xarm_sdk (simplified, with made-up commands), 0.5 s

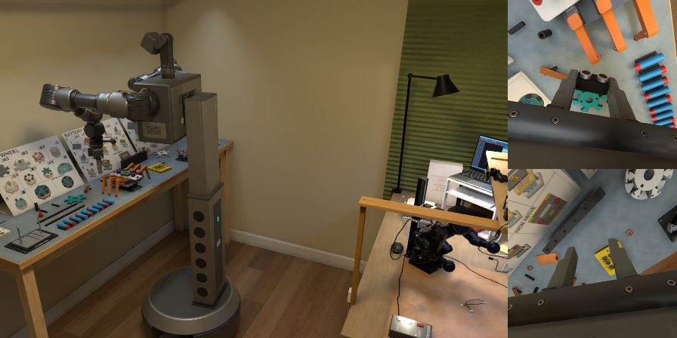R 451 -370 202, 0 0 -100, -65 -76 0, 45. L 417 104 139, 0 0 -100, -64 76 0, 41. Base. Camera -870 1767 900, 25 -90 -36, -96 -27 0
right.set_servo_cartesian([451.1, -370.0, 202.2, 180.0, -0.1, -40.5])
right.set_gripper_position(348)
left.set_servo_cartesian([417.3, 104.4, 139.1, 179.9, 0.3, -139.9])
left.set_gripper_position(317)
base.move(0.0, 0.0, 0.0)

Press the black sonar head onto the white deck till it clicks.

right.set_servo_cartesian([450.9, -370.2, 202.2, 180.0, -0.1, -40.5])
left.set_servo_cartesian([306.5, 12.9, 139.8, 179.8, 0.2, -181.7])
left.set_gripper_position(241)
base.move(-0.1, 0.0, 0.0)
